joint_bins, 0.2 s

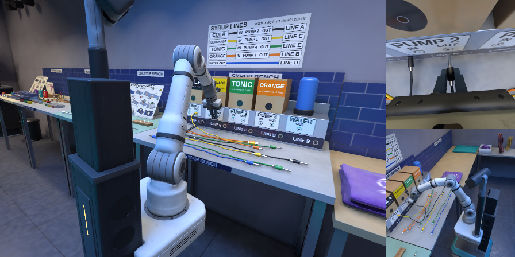R joints -23 21 91 -10 43 21, 649 224 106, 44 6 -90, 14 -99 1, 15. Torso joints 331. Base. Camera -331 -458 348, 72 64 -27, 67 -74 4

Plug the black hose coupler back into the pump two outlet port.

129 133 120 130 134 126 1 128 128 128 128
